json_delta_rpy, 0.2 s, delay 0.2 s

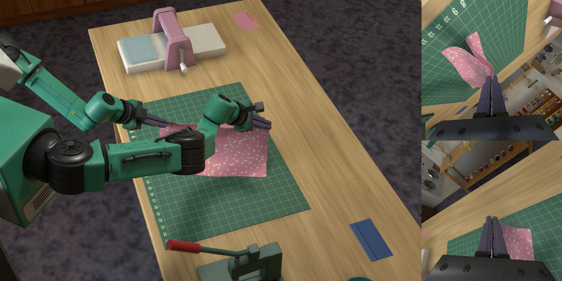R 666 -415 157, 62 -42 -66, -78 -37 -50, 2. L 532 -127 156, 63 -42 -66, 78 37 51, 2. Camera -444 -771 1342, 61 30 -74, 45 -90 0

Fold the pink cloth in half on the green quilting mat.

{"right": {"position": {"x": 28.6, "y": 4.0, "z": 15.3}, "rotation": {"roll": 1.5, "pitch": -4.2, "yaw": -1.5}, "grip": 0.06}, "left": {"position": {"x": 34.5, "y": 7.3, "z": 15.5}, "rotation": {"roll": 1.8, "pitch": -3.8, "yaw": -1.3}, "grip": 0.06}}
